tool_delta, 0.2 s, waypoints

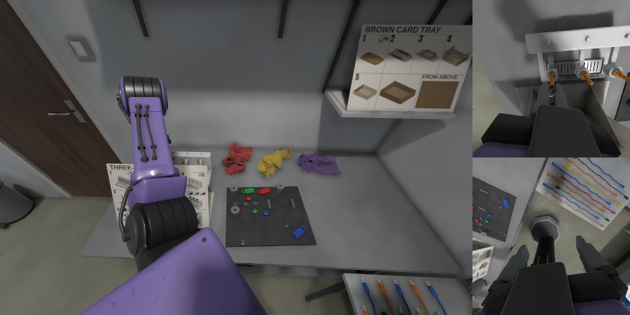R 371 290 -5, 0 100 0, 60 0 -80, 94. L -359 595 607, 0 100 0, 95 0 -30, 13. Base. Head 53 45. Camera 783, 0 71 70, 100 0 0

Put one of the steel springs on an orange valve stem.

R500500500 L501503506500500500494 B500500500
